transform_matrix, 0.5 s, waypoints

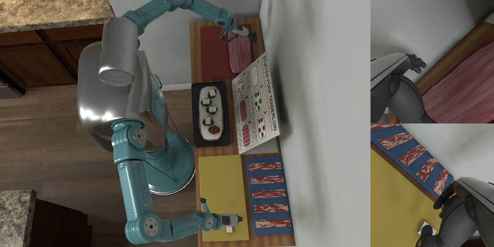R 358 -516 920, 0 0 -100, 99 -10 0, 21, tips 16 22 107, 17 72 107, 6 44 74. L 578 408 931, 0 0 -100, -99 10 0, 96, tips 15 32 111, 21 -125 112, 4 -125 113. Base. Camera 288 -636 2367, -4 39 -92, 99 -11 -9
right matrix: 0.105 0.994 0.001 0.358 0.994 -0.105 0.000 -0.516 0.000 0.001 -1.000 0.920; gripper: 0.021; thumb: 0.016 0.022 0.107; index: 0.017 0.072 0.107; middle: 0.006 0.044 0.074
left matrix: -0.100 -0.995 -0.002 0.578 -0.995 0.100 -0.001 0.408 0.001 0.002 -1.000 0.931; gripper: 0.096; thumb: 0.015 0.032 0.111; index: 0.021 -0.125 0.112; middle: 0.004 -0.125 0.113
base: 0.000 0.000 0.000

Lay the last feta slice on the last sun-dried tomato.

right matrix: 0.106 0.994 0.003 0.360 0.994 -0.106 -0.003 -0.547 -0.002 0.003 -1.000 0.916; gripper: 0.022; thumb: 0.016 0.021 0.107; index: 0.016 0.072 0.107
left thumb: 0.014 0.032 0.110
